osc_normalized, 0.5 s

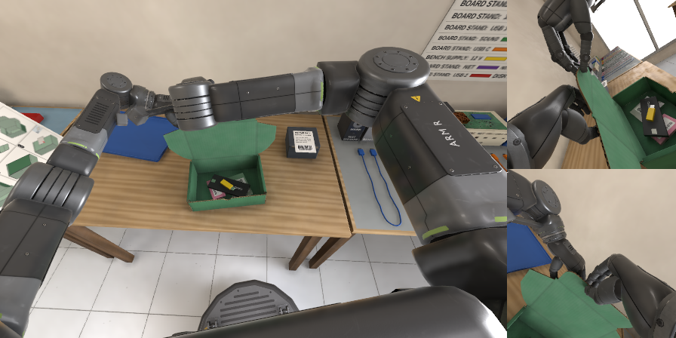R 548 60 1073, 41 -2 -91, 91 11 41, 0, tips 15 41 124, 20 55 126, 4 53 124, -13 51 122, -28 52 110. L 593 86 979, -1 -42 -91, 2 91 -42, 30, tips 15 -24 124, 21 -69 126, 4 -69 125, -13 -70 122, -28 -72 109. Base. Head -9 51. Camera 77 -12 1412, 60 -10 -79, -16 -99 0

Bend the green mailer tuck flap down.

[-0.123, 0.006, -0.100, -0.012, -0.542, 0.000, 1.00, -0.008, -0.003, 0.005, 0.000, 0.000, 0.000, 0.000, 0.000, 0.000, -0.003, -0.010, -0.002, 0.000, 0.000, 0.000, 0.000, 0.000, 0.000, 0.000, 0.000, 0.000, 0.38, 0.000, 0.000, 0.000, 0.000, 0.000, 0.000, 0.000, 0.000, 0.000, 0.000, 0.000, 0.000, 0.000, 0.000, 0.000, 0.000, 0.000, 0.000, 0.000, 0.000]
